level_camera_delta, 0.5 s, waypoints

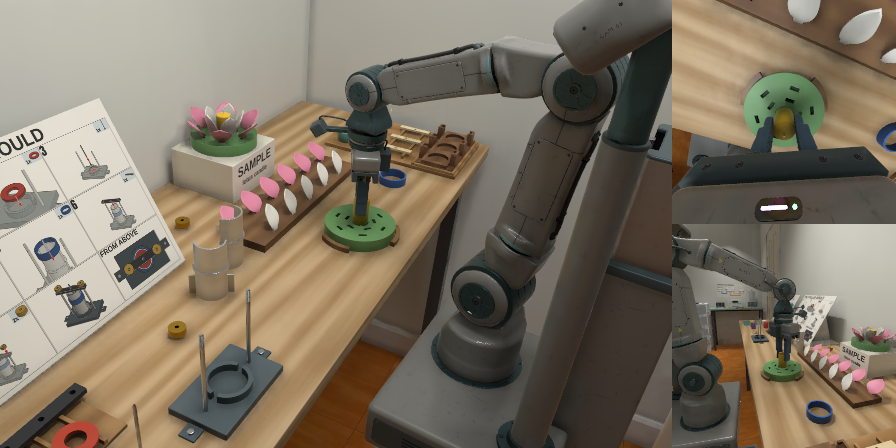R 84 586 1028, 0 100 0, 2 0 100, 29. Camera 649, 3 52 85, 100 -6 0

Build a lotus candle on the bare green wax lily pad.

R500506500500500500495
